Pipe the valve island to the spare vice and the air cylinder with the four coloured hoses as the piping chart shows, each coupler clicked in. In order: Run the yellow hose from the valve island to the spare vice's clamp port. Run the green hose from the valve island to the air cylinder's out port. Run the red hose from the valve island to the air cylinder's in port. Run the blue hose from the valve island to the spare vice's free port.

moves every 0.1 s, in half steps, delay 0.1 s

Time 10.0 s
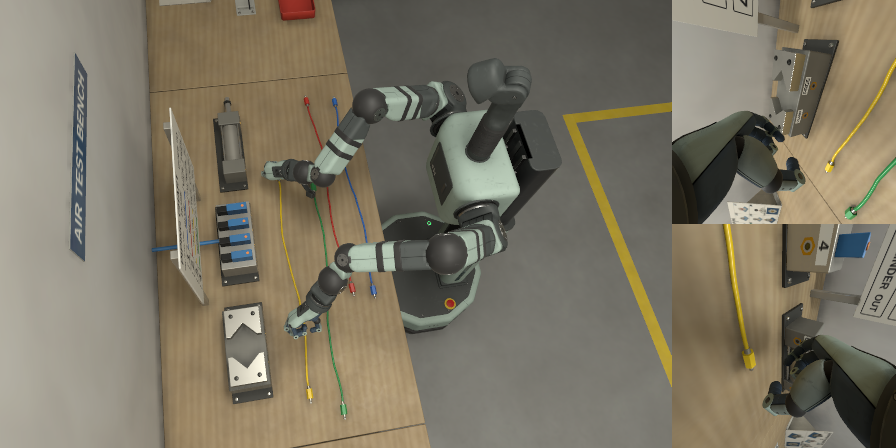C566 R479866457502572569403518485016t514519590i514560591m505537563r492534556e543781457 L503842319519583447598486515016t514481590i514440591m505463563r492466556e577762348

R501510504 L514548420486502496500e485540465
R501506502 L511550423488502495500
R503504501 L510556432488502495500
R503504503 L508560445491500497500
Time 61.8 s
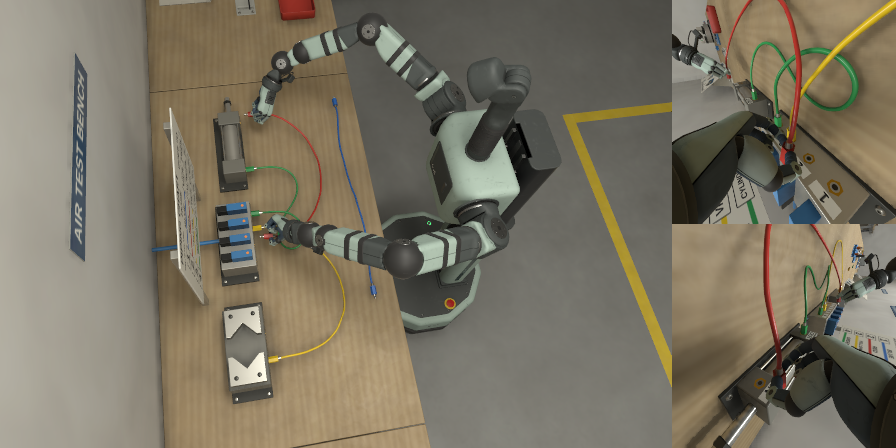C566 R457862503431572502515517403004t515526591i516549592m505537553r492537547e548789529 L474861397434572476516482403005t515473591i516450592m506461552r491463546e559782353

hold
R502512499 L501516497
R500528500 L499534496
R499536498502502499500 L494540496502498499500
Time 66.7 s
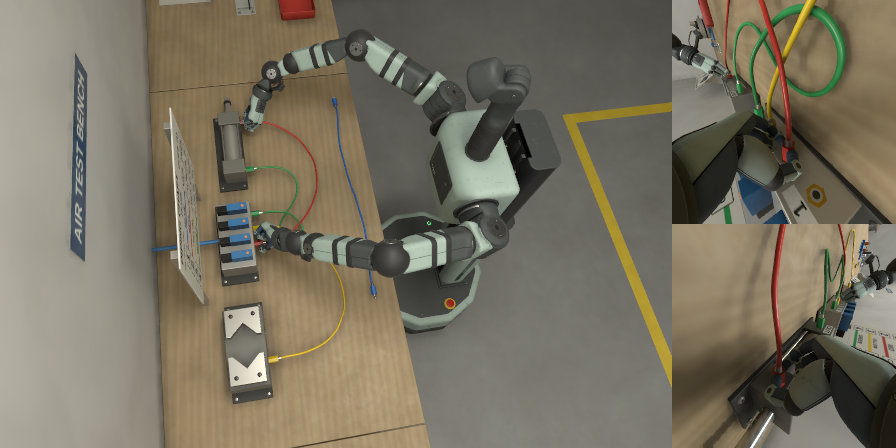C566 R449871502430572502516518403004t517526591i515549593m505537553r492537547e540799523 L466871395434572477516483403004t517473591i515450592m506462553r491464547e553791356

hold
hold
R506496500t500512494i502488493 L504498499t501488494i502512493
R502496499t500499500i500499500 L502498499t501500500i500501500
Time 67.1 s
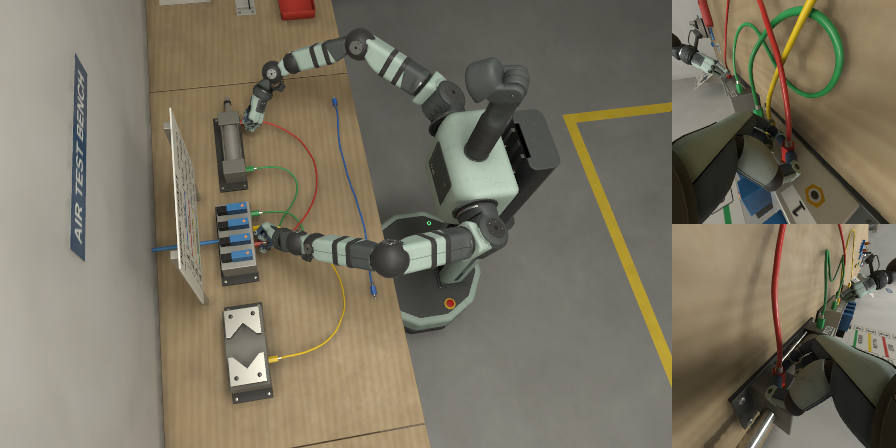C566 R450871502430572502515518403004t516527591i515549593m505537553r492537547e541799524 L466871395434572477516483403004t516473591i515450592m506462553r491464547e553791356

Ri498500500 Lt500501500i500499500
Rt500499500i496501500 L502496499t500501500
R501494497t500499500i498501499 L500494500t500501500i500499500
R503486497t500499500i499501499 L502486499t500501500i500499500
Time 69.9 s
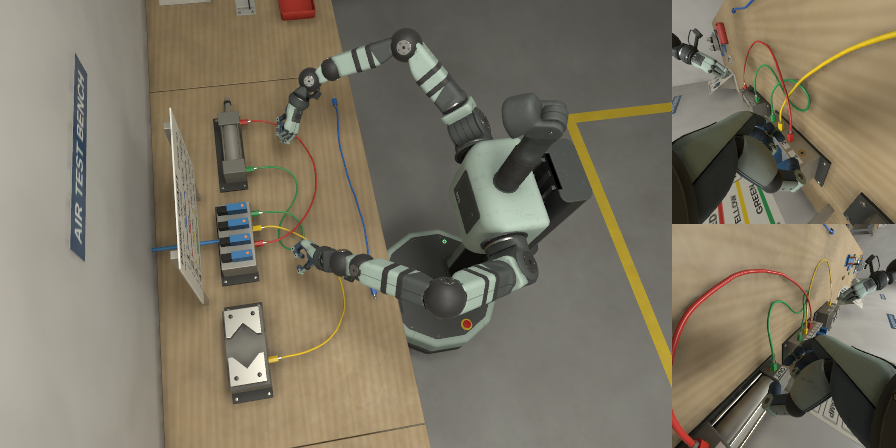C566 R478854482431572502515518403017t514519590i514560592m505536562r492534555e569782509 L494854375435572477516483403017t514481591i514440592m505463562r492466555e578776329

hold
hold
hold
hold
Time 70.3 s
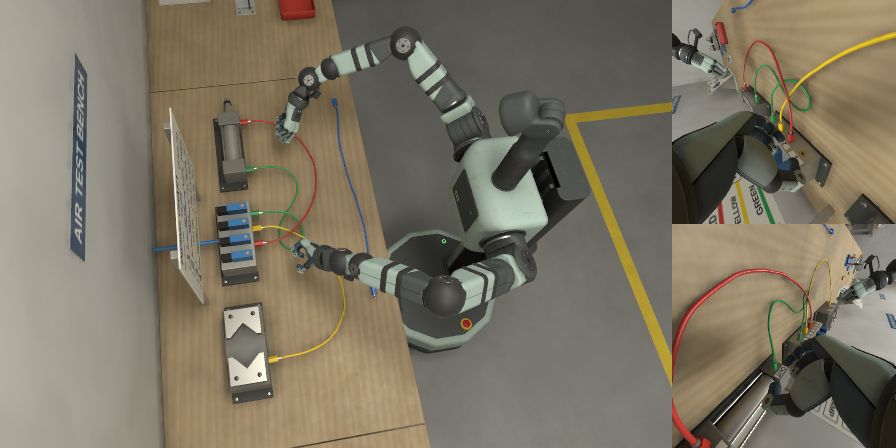C566 R479853482431572502515518403017t514519590i514560592m505536562r492534555e569781510 L495853375434572477516483403017t514481591i514440592m505463562r492466555e579776329

hold
hold
R514494504500508500500 L515494495500492500500
R523492514500518500500 L527492493500482500500
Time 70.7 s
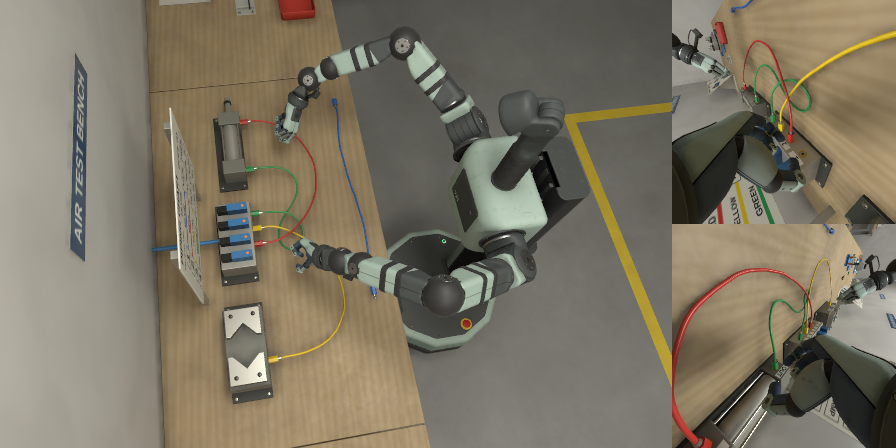C566 R478854482431572502515518403017t514519590i514560592m505536562r492534555e569781510 L494854376435572477516483403017t514481591i514440592m505463562r492466555e578776329

R531494526501526502500 L539496496500474500500
R536502535500532500500 L545504496500468500500
R539508536500536500500 L546508494500464500500
R538508534500538500500 L546510492500464500500
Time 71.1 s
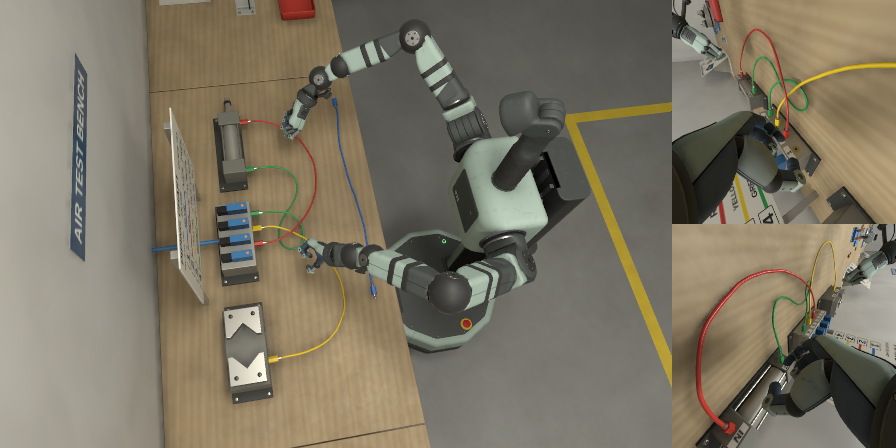C566 R484853488432572515497518402017t514519590i514560592m505536562r492534555e576777514 L502853374440572465533483407017t514481591i514440592m505463562r492466555e581771330

R540506533500536500500 L545510490500464500500
R540506533500536500500 L545508490500462500500
R541504535500538500500 L545506490500462500500
R541504535502538499500e526494510 L546506492500464500500e491490545
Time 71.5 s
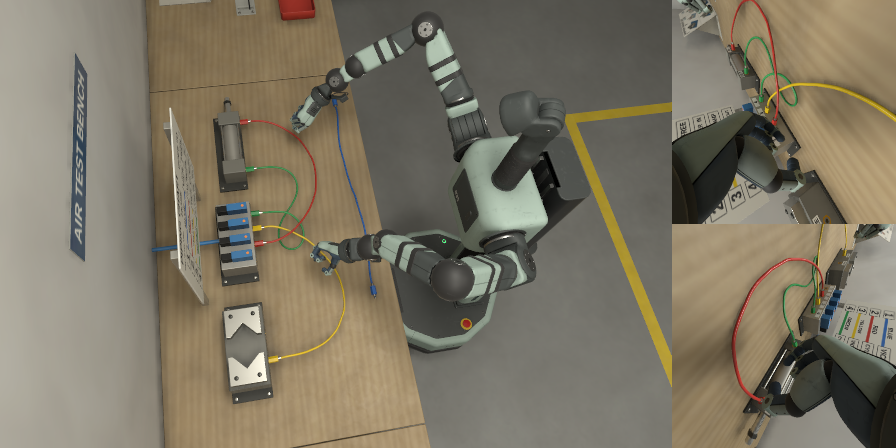C566 R493855497439572533469517406017t514519590i514560592m505536562r492534555e585774518 L512856372452572450558483420017t514481591i514440592m505463562r492466555e581767337

R539506536502536499500e524496509 L548508491500464500500
R537508536500536500500e515492501 L548508491500462500500
R537508536500536500500e506476486 L548506491500462500500
R539506536500536500500e494464468 L548508491500462500500
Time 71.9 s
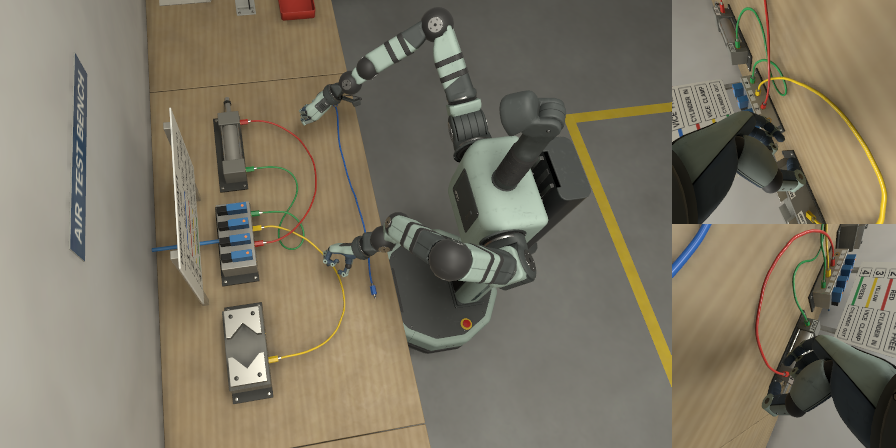C566 R501857506451572549444517419017t514519590i514560592m505536562r492534555e591773519 L522857370468572439578483440017t514481591i514440592m505463562r492466555e580765348

R539506536500536500500e487460458 L546508492500462500500
R537506536500536500500e480462452 L546506492500462500500
R537506536502538499500e477466447 L546508492500464500500
R539504536502538499500e473470443 L545508490500464500500
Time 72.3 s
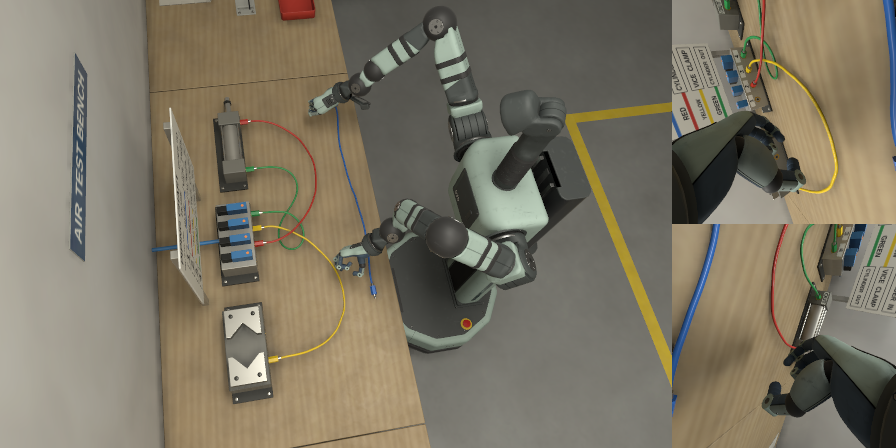C566 R510859515466572560424517437017t514519590i514560592m505536562r492534555e589764511 L533859368487572432592483464017t514481591i514440592m505463562r492466555e579764360

R539504536500536500500e468474441 L545508490500462500500
R538504538500536500500e465482442 L546506492500462500500e503502543
R538506540500536500500e472492459 L546506492500464500500e513496546
R538510540500536500500e479502480 L543508490500466500500e507502536
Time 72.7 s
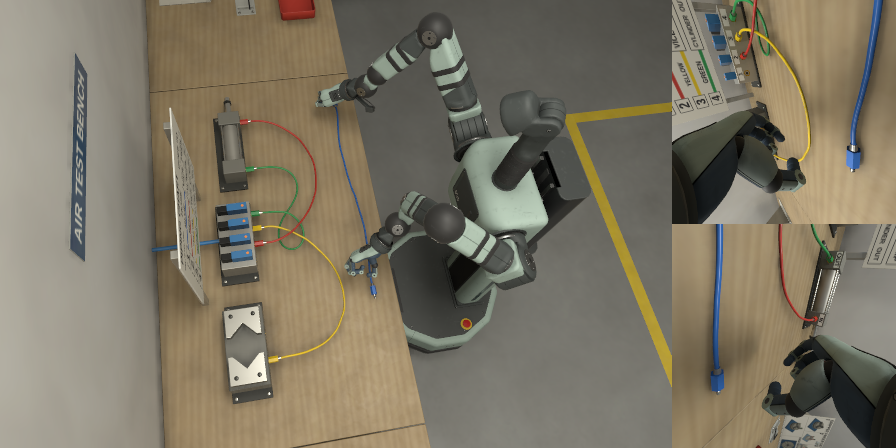C566 R519860523485572568409517461017t514519590i514560592m505536562r492534555e583758499 L543861366506572431598483491017t514481591i514440592m505463562r492466555e580765369

R533524531500532500500 L539522492500470500500
R524536522500524500500 L531538492500476500500
R510534511500512500500 L515538495
R503526503 L505526496500496500500
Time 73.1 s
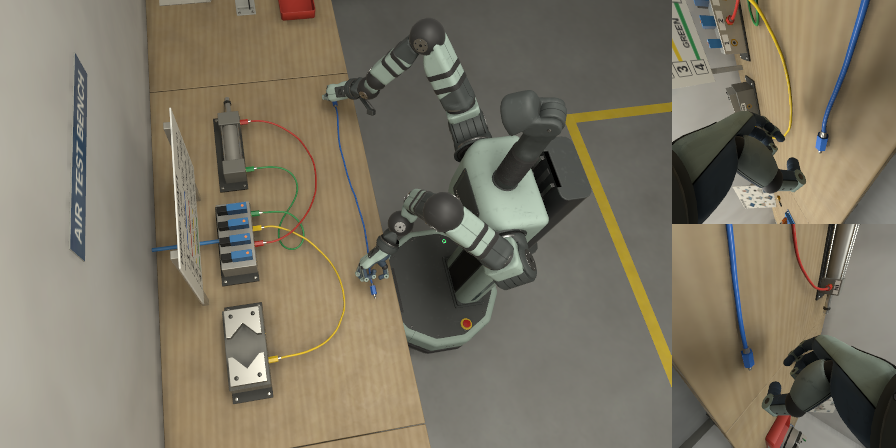C566 R526866531501572569403517484017t514519590i514560592m505536562r492534555e577761496 L552866364522572434598483514017t514481591i514440592m505463562r492466555e579768376

R503512497 L504512499
R505502496 L504504499
hold
hold
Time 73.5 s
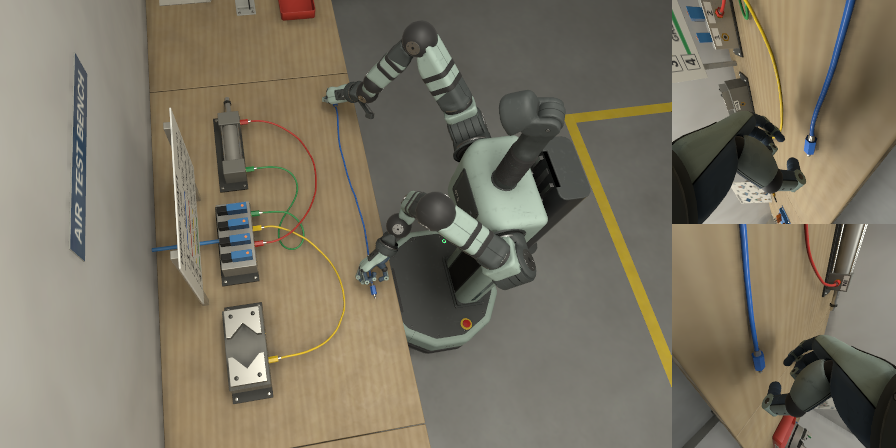C566 R526870531502572569403517485017t514519590i514560592m505536562r492534555e575763497 L552870364523572434597483515017t514481591i514440592m505463562r492466555e577771377

hold
hold
R501498497
R500508494500498500500 L504508494502502499500
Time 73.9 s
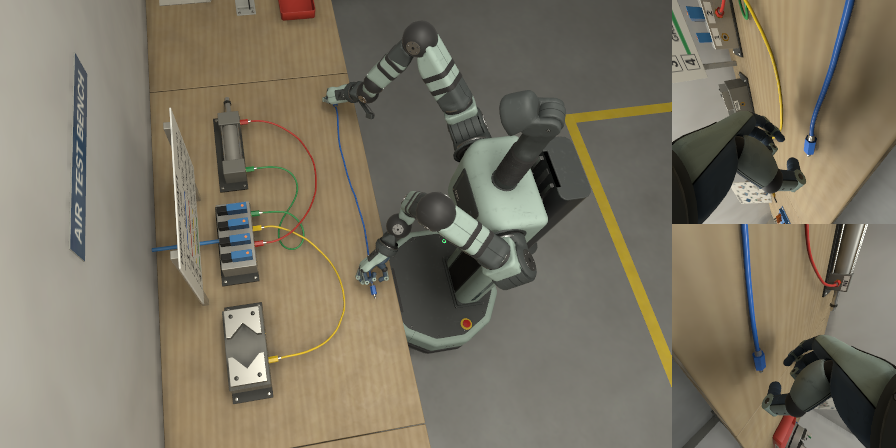C566 R526870531502572569403517485017t514519590i514560592m505536562r492534555e575763497 L552870364523572434597483515017t514481591i514440592m505463562r492466555e577771377

R498524488500494500500 L505524490502508499500
R498534486500494500500 L505534490499510498500
R499532490502496499500 L504536494
R502526493 L503530497500504500500e482530504
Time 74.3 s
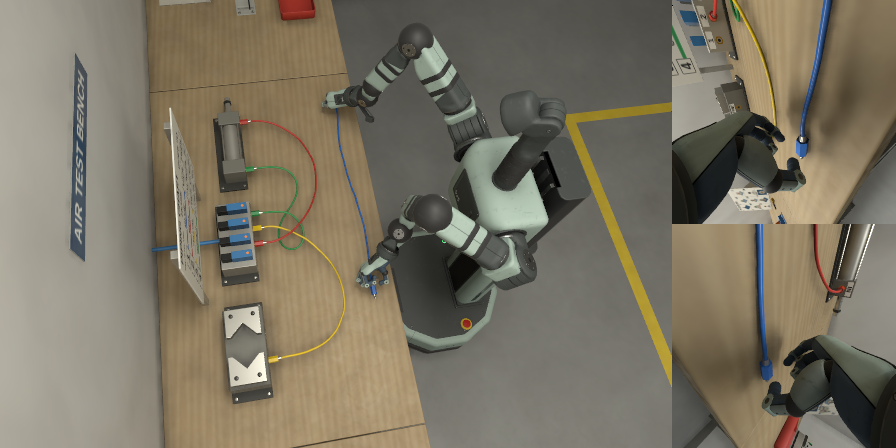C566 R526875530500572569403518482017t514519590i514560592m505536562r492534555e572767498 L553874363521572434598482511017t514481591i514440592m505463562r492466555e575774377

R504522499501498502500 L504522499e482526495
R504512501 L503514497e488520495
R504504499 Le495510497
hold
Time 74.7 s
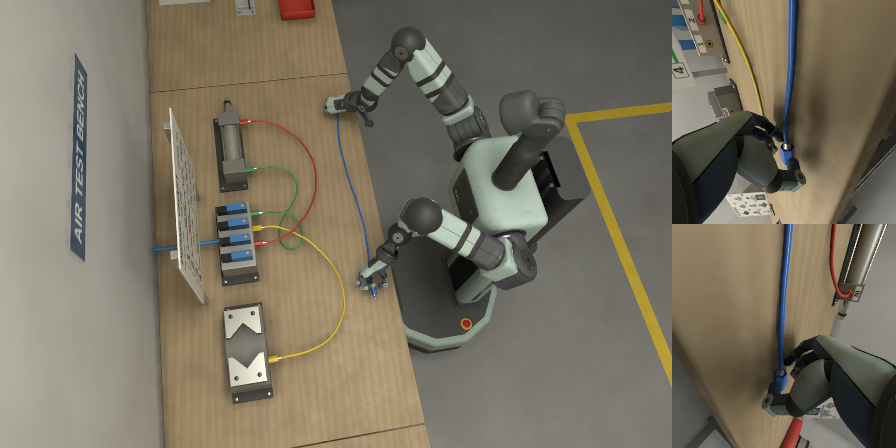C566 R525880529499572570403517481016t514519590i514560591m505536562r492534555e569771499 L553880363519572433598482509017t514481591i514441591m505463562r492466555e571779378

hold
Rt500503500i500497500 Lt500496500i500503501
Rt500505500i500495500 Lt500495500i500505501
L504502499i501505500
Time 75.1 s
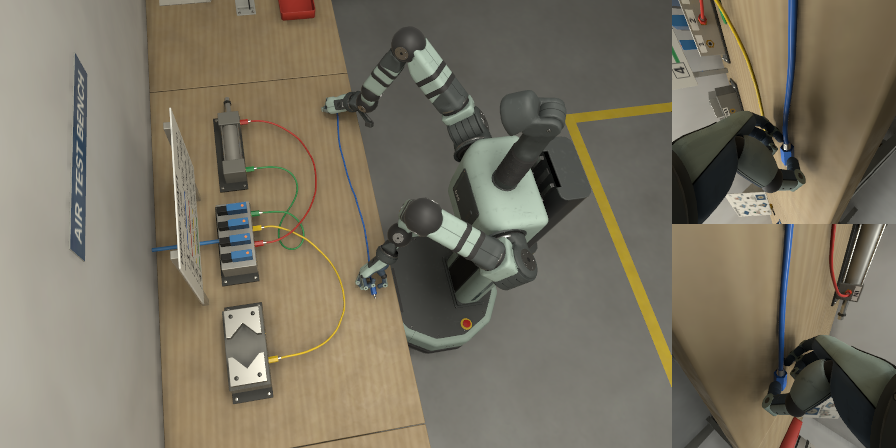C566 R525880529498572570403517481015t514520590i514559591m505536562r492534555e568771499 L553880363519572433598483509015t514480591i514442592m505463562r492466555e571779377

R504500499499500498500i500495500 Li501505500
Rt500502500i500495500 Lt501498500i501505500
Li501505500
Rt500502500i500495500 Lt500498500i500505500
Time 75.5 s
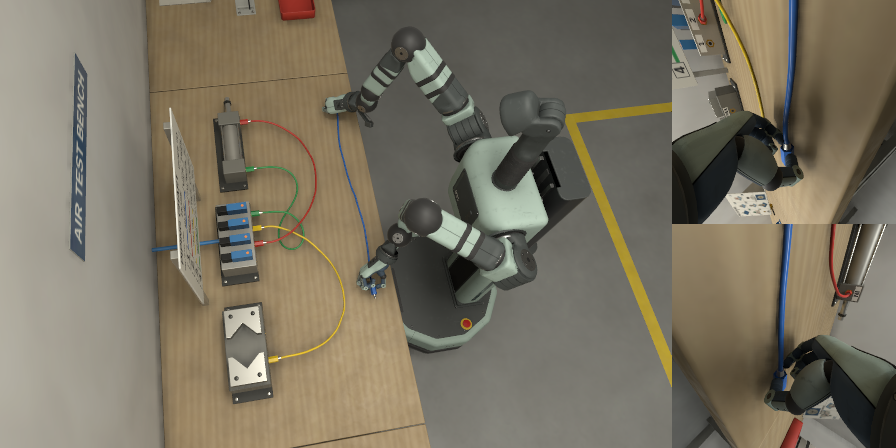C566 R525880529499572569403517481008t514524590i515554591m505536562r492534555e569771499 L553880362519572433598483509008t514476591i515447592m505463562r492466555e571779377

Rt500503500i500495500 Lt500497500i501505500
Lt500501499i500501499
Rt500499499i500499499 Lt500499498i500503498m500500499r500500499
Rt501502498i501497498m500500499r500500499 Lt500496497i501505497m500500497r500500497
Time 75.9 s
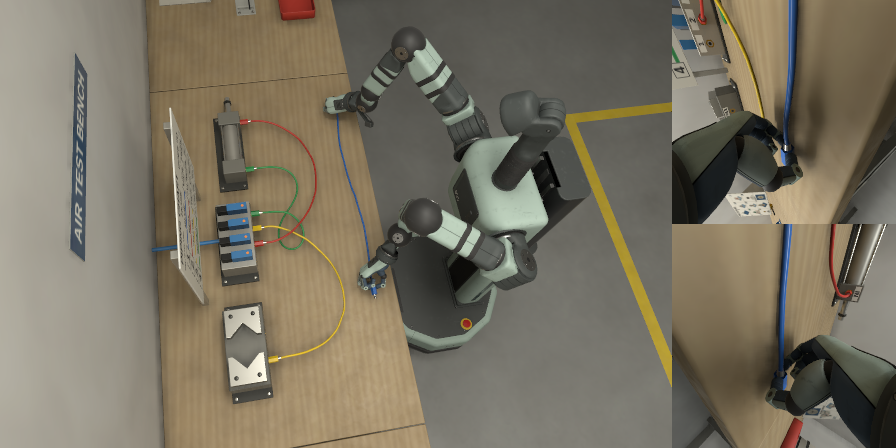C566 R525880529499572569403517481005t514525591i515551592m505536562r492534555e569771499 L553880363519572433598482509007t515475591i515449592m505463562r492466555e571779377

Rt501505497i501495497m500500497r500500497 Lt500494498
Lm500500497
Rt501506498i501495498m500500497 Lt501494498i501505498m500500497r500500498
Rm500500497r500500498 Lr500500498
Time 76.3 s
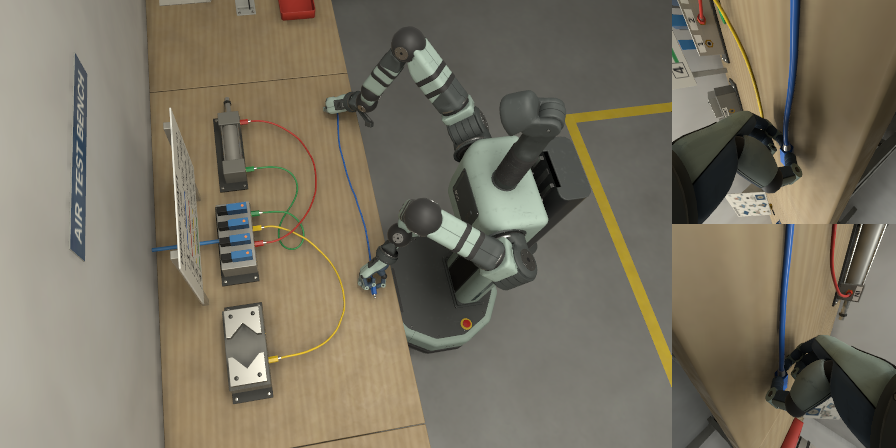C566 R525880529499572569403517481005t515525590i515550591m505536559r492534553e569771499 L553880363519572433598482509005t514474590i515450591m505463559r492466552e571779377

Ri501495499r500500498 Li501506498m500500497r500500498
Rm500500497r500500498 Lt501494497r500500498
R503488497t501511495i502490495r500500498 L503492497t502488495i502510496m500500498r500500498
R504468492500498500500t502518490i503484490r500500498 L503476495500502500500t502482490i503516490m500499498r500499498
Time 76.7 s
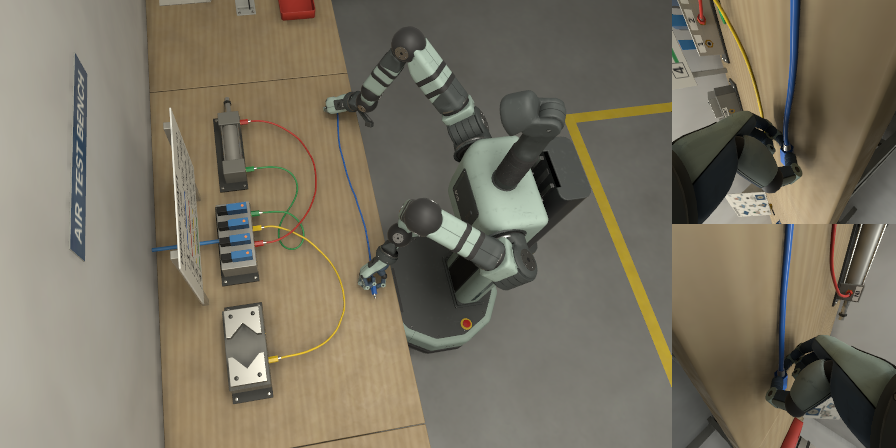C566 R526880529499572569403517481005t515526590i516550591m505536556r492534551e569771499 L553880363520572433598482509005t515474590i515450591m505463555r492466550e571779377

R503450478500492500500t501516492i502486492m500501498r500500498 L502458493501506502500t502484492i503514492
R506440460500486500500t501511495i501491495r500501498e536454482 L502446493501510502500t501489494i501510495m500499498r500499498
R504442440500480500500t501510495i501492496m500501498e538456480 L499446490500516500500t501490495i501508496
R500452422500472500500r500501499 L494454487500522500500r500499499
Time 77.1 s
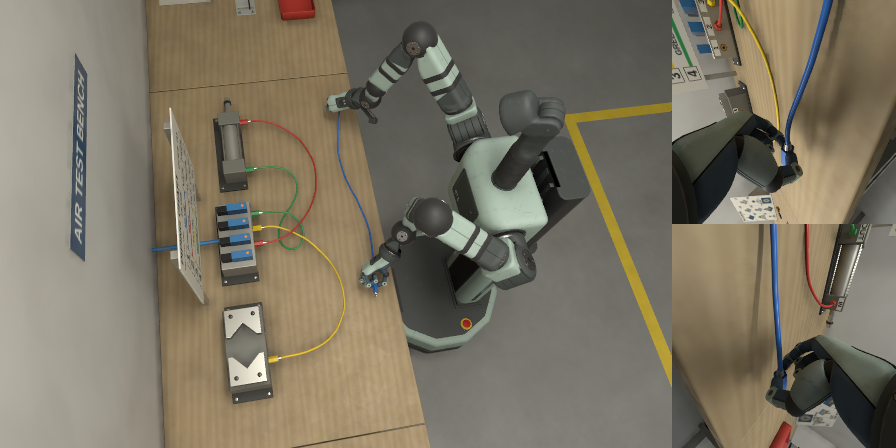C566 R526869523494572569405517473005t515526591i516549592m505537554r492535548e575763496 L553870361515572432598483503005t515474591i515451591m505462553r492465548e575772374

R496462409500466500500r500501499 L489464487500528500500
R493466406500464500500 L487470485500530500500
R494468403500464500500 L487472485500530500500
R497466400500464500500 L487474485500530500500
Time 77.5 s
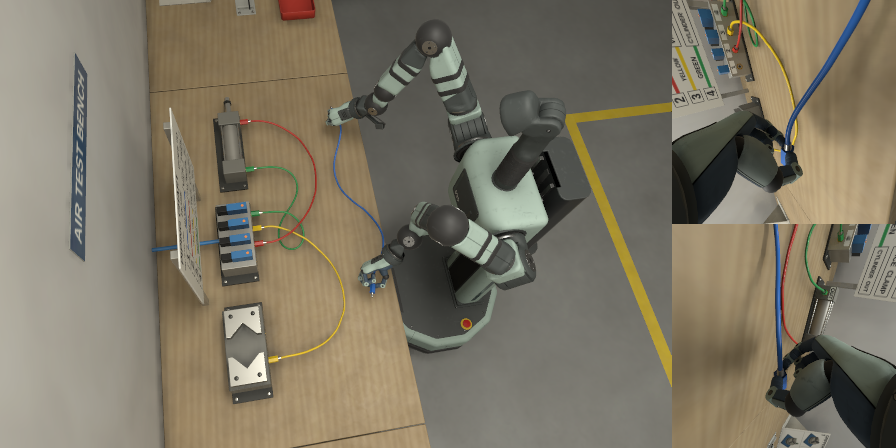C566 R524861503476572565415518450005t515526591i516549592m506537553r492536547e581755491 L549863358501572431597482482005t515474591i515451591m505462553r492464547e580764365

R494468397500464500500 L486474483501530502500
R490476396500466500500 L483476480501528502500
R486484397500468500500 L479480480500528500500
R480490399498468501500e485500471 L474484479500530500500e520506399
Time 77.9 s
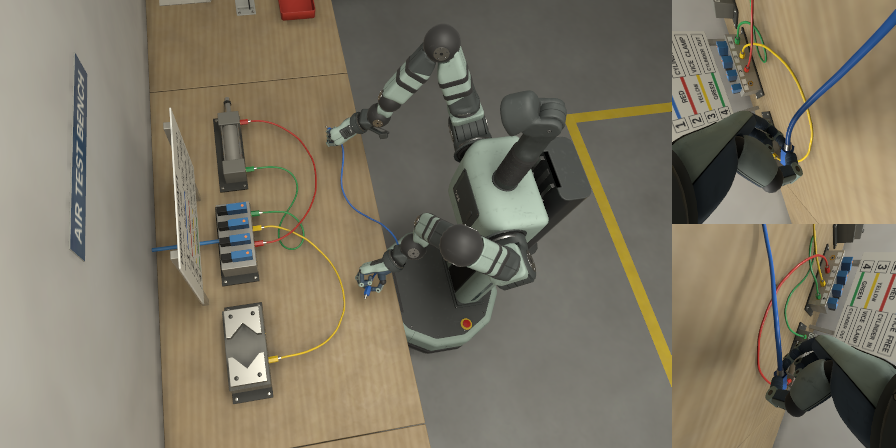C566 R521855480460572557432518429005t515526591i516549592m506537553r492536547e584750482 L545857355485572432590483461005t515474591i515451591m505462553r492464547e585759352

R476494400498470501500e479504473 L470488478500530500500t501488494i502510495
R473498402500472500500e473508462 L467492477500530500500t501486492i502512493
R471502402500472500500e469512457 L462494474500530500500t501484491i503514492
R471504402500472500500 L458498474500530500500t502482489i502515490
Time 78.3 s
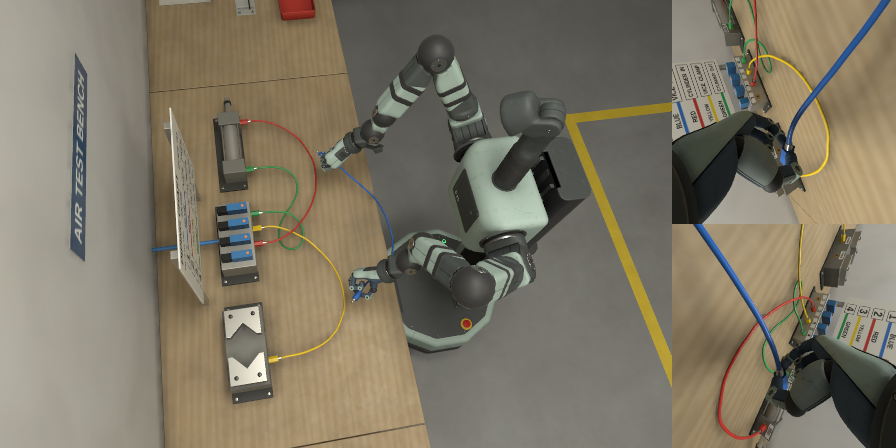C566 R514854458448572546449518416004t515526591i516549592m506537553r492536547e580751474 L537855350470572438579483441005t515474591i519451591m505462553r492464547e590762330

R471504404500474500500 L454502473500532500500t502480488i500517488
R472504406498474501500 L450504474500532500500t503479487
R472502406498474501500 L450504474501530502500i504518488
R470500407498474501500 L450504474499530503500
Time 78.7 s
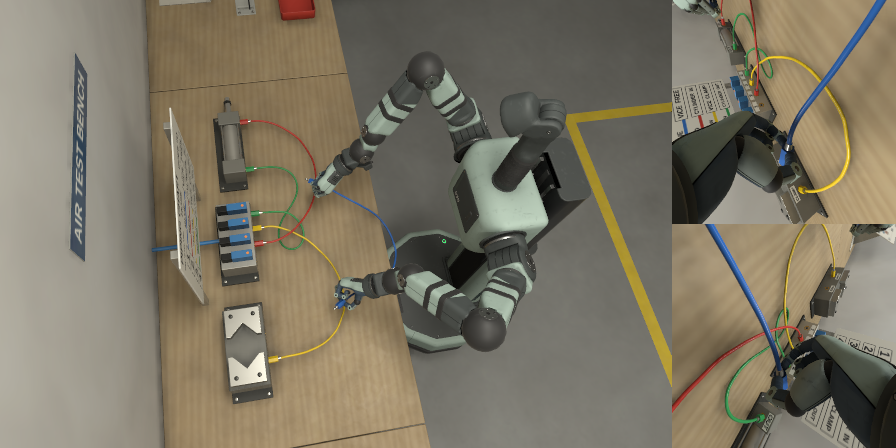C566 R507856436440572535468518407004t515526591i516549592m506537553r492536547e574754465 L525856345457573447564483425005t515474591i516451591m505462553r492464547e597772310

R470500407498472501500 L450504474498532501500
R468502407500472500500t501510495i501491495 L450504476500532500500
R467504410500474500500t501513493i501489493 L446504477501530502500
R465506410498476501500t502515492i502487491 L441506475501530502500
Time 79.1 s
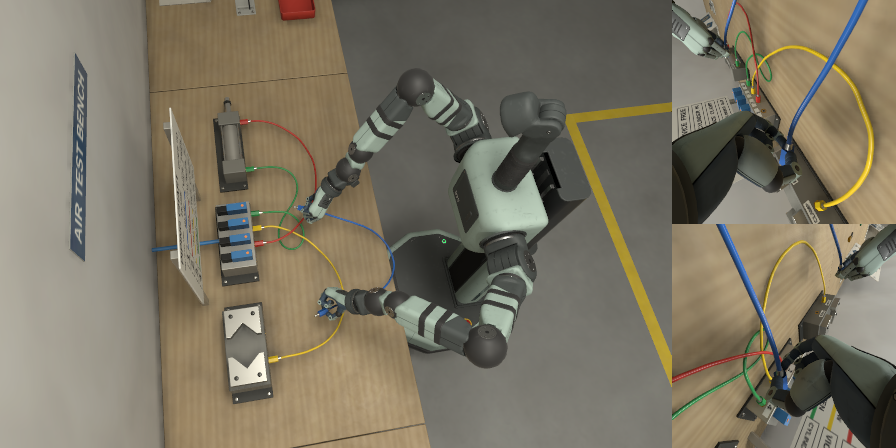C566 R499856414434572522488518402004t515526591i516549592m506537553r492536547e568759456 L513857339445572458545483412005t515474591i515451592m505462553r492464547e599780303

R461508418498476501500t502517491i502485490 L440508475500528500500
R457508430498478501500t502519489i504484489 L440508477500524500500
R456508441501482502500t502521487i504482487 L444508482500520500500
R456508449501484502500 L447508485498516501500
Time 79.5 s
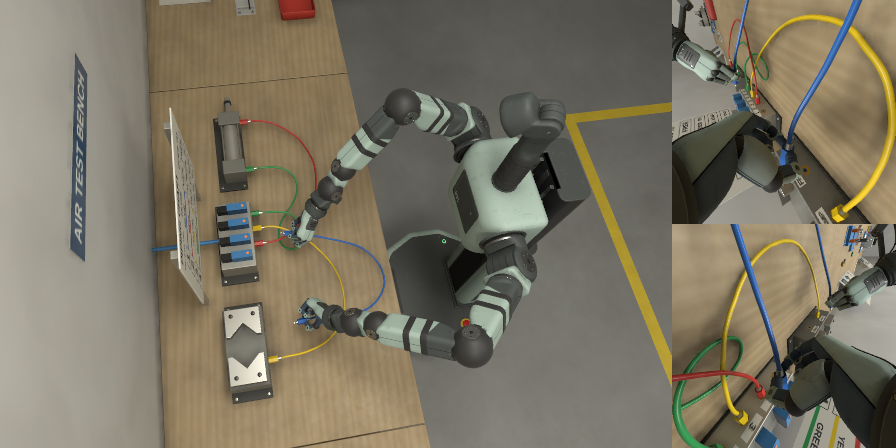C566 R489858396432572510504518402004t515526591i515549591m506537553r492536547e561768448 L499859334438572470526483405005t516474591i515451592m505462553r492464547e594785304

R456508455498488501500t502522486i504480487 L451508486499512503500
R456508462498490501500 L456506489501510502500t502481488i504517489
R463506470498492501500 L466504492500506500500t501483489i503515490
R476504483500494500500 L478502497500504500500t500487493i502511494m500500499r500499499
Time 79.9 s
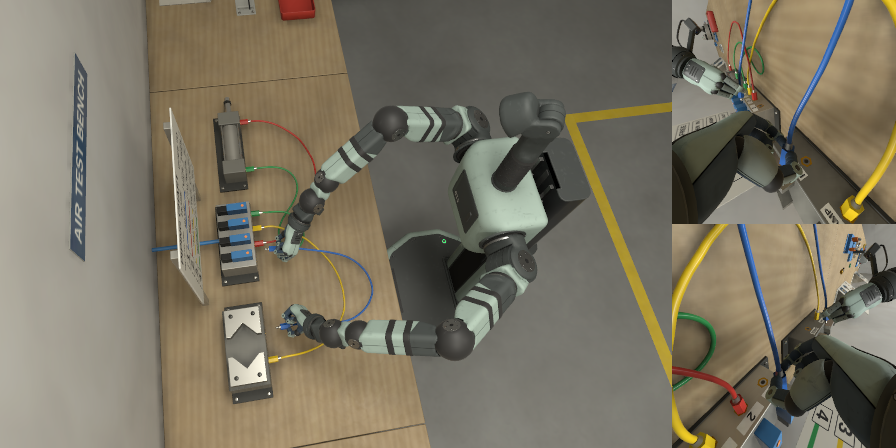C566 R479861385431572503514518402004t515526591i516549592m506537553r492536547e555779443 L488861330435572476518483403005t516474591i515451592m505462553r492464547e586790309

R489502491t502521487i504482487 L489498499t500490494i501508495
R497498499t501517490i502486490m500501499r500501499
R501496502t501512493i502490494
R501498504498500501500
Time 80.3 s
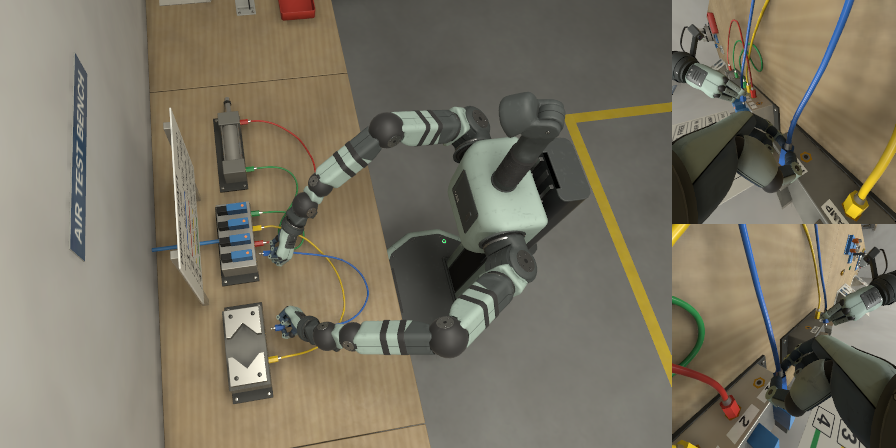C566 R476861383431572502515518403005t515526591i516549592m505538552r492536547e554784441 L485862330435572477516483403005t515474590i515450591m505462552r492463546e583792310

L501498502
Rt500512494
R503498501
hold
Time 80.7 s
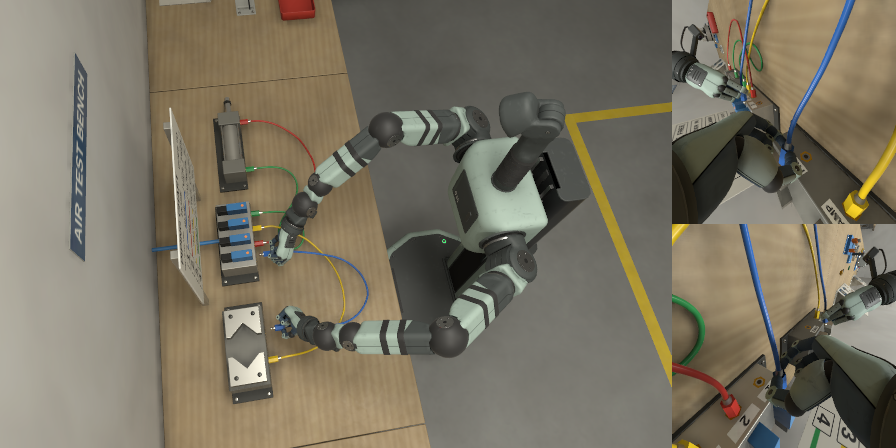C566 R476861383431572502515517403004t515526591i518549592m505538552r492537546e553784442 L485862330435572477516483403005t515474590i515450591m505462552r492463546e583792311

L503498503
R503498503 L502498506
R502498506
Rt502511495
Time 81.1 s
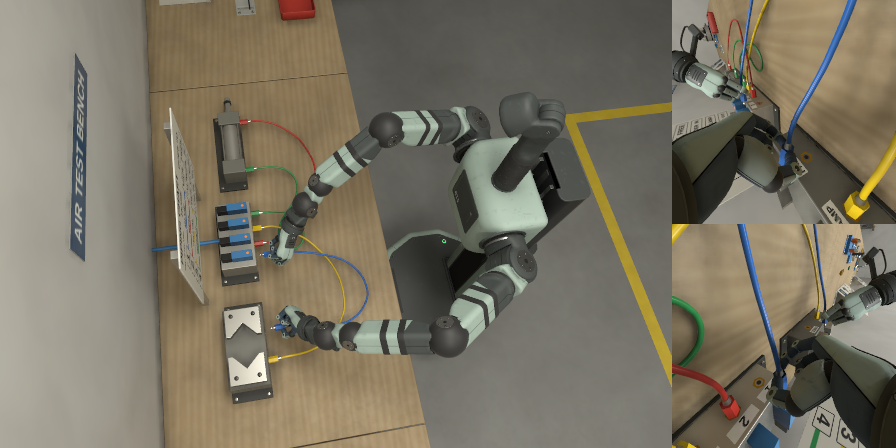C566 R476861383431572502516517403004t515526591i518549592m505538552r492537546e553784441 L485862330435572477516483403005t515474590i515450591m505462552r492463546e583792311

L503496503
Le499508498
hold
hold
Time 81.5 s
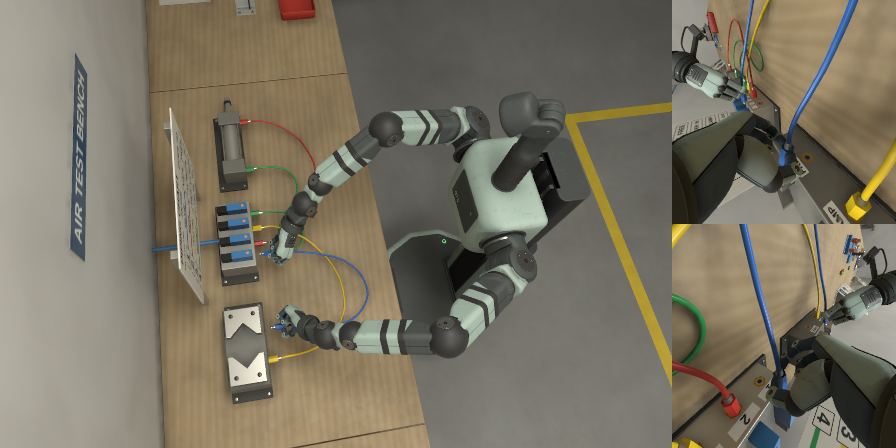C566 R476861384431572502515517403004t515526591i518549592m505538552r492537546e553784442 L485862331435572477516483403005t515474590i515450591m505462552r492463546e583792310

R503498501
R503502501 L503502501
R505518503 L501516502
R505534503 L498532501
R503540501 L497538503497502499500
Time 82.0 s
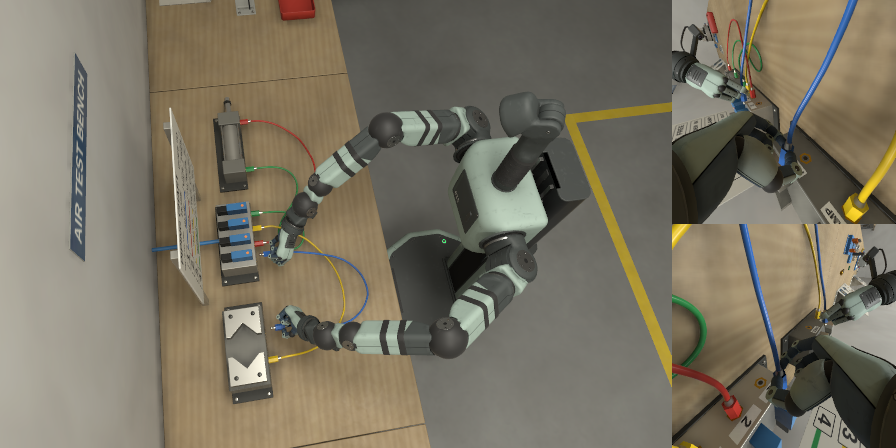C566 R476863384431572502515517403004t515526591i518549592m505538552r492537546e553785441 L485863330435572477516483403005t515474590i515450591m505462552r492463546e583793310

R498536501 L497538503
R499526503 L497526503
R501514502t503511495i499490493 L499514503
R503504501 L503506501
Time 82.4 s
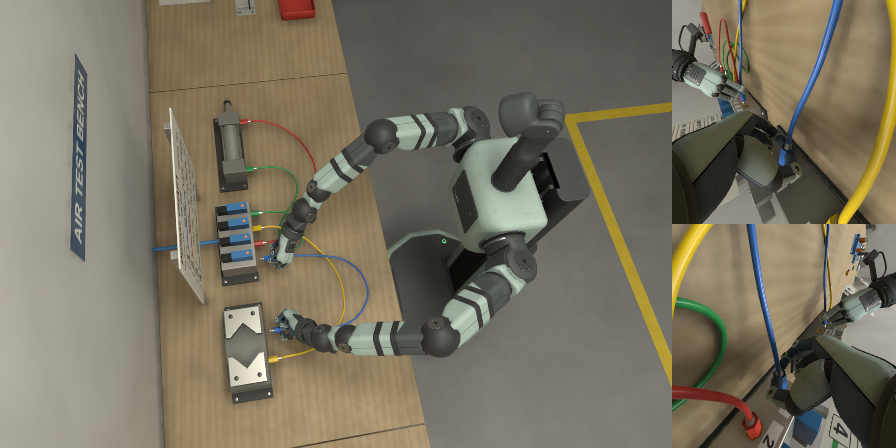C566 R476871383431572502516517403004t515526591i518549592m505538552r492537546e551791440 L484871330435572477515482403005t515474590i515450591m505462552r492463546e580798312

L503500503
hold
hold
hold
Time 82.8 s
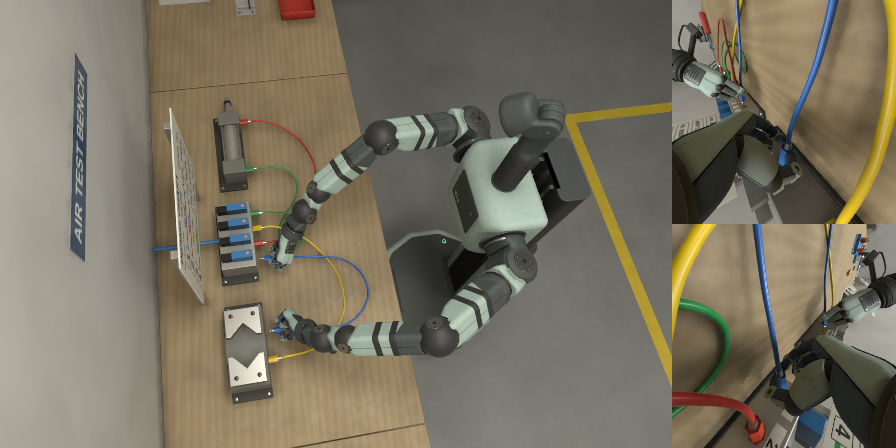C566 R476872383431572502515517403005t517526591i516548592m505538552r492537546e551791440 L484872330435572477515482403005t515474590i515450591m505462552r492463546e579799312

hold
R500500500 L498500501501500496500
R497500499 L492500502502500493500
R496500499t501512494i501491495 L490500503
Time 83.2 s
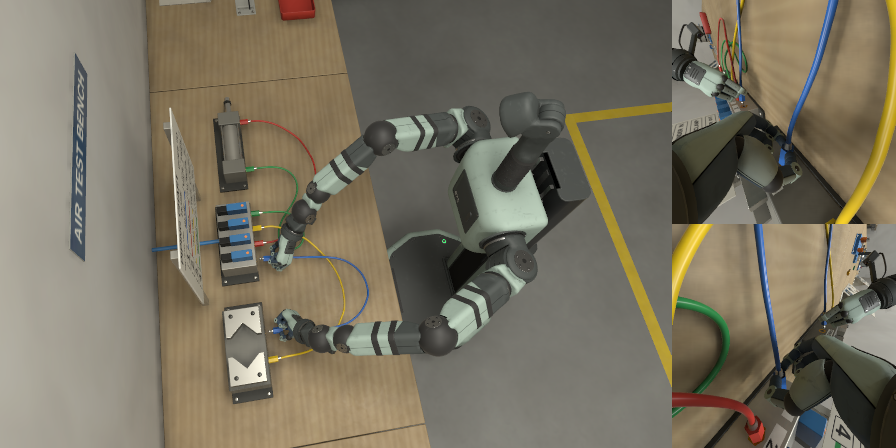C566 R476872383431572502515517403005t517526591i516548592m505538552r492537546e551792440 L483873330436574477515482403005t515474590i515450591m505462552r492463546e579799312

R494498502 L492500501499498498500
R494498502 L494498500
R494498500 L494496500
R496496501 L496492501499500504500
